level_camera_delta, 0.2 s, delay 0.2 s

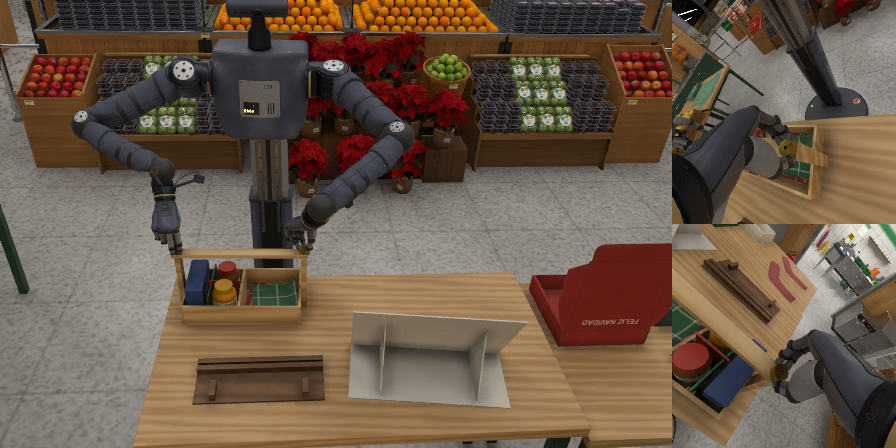R -437 1011 1372, 1 100 1, 21 1 -98, 19, tips 14 28 124, 24 62 125, 6 63 125, -10 43 56, -22 41 51. L -69 1012 1382, -1 100 -1, 59 0 -81, 19, tips 15 -29 124, 24 -63 125, 6 -63 125, -10 -43 56, -22 -42 51. Base. Camera 1231, 1 56 83, 100 -2 0

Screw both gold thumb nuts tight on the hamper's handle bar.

R500499500500585501485t505518495i498490497m500492497r500500500l500500500 L498499502501585500485t501473490i498510497m500510496r500500500l500500500 B500500500
